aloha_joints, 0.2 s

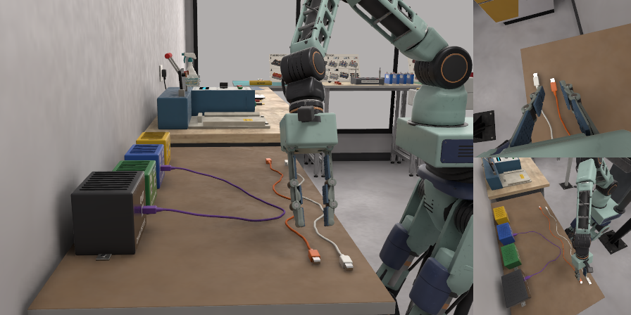R joints -8 49 42 97 -20 30 -43, 435 435 941, -3 42 -91, 100 7 0, 40. Torso joints 405. Base. Camera 607 1280 1244, -4 -97 -23, -100 4 0
[-0.133, 0.857, 0.741, 1.693, -0.341, 0.524, -0.755, 0.29, 0.405, 0.000, 0.000, 0.000]

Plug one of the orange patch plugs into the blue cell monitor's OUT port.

[-0.146, 0.869, 0.725, 1.697, -0.346, 0.502, -0.745, 0.23, 0.405, 0.000, 0.000, 0.000]
